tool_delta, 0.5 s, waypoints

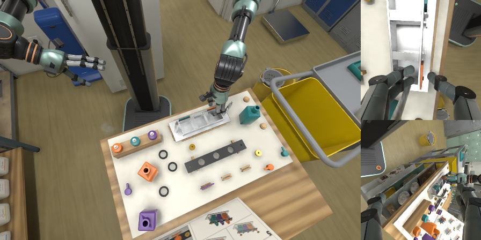R -292 496 375, 76 65 6, 65 -76 1, 126, tips 0 -75 146, 12 74 147, -12 74 147. L 173 625 320, 3 100 -6, -38 7 92, 23, tips 0 21 145, 12 -20 146, -12 -20 146. Base. Camera 692, 5 92 38, 100 -5 0

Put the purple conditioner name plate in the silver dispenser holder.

R500500500500500500500t500500500i500500500m500500500 L532438476499500500501t500501501i500500500m500500500 B500500500
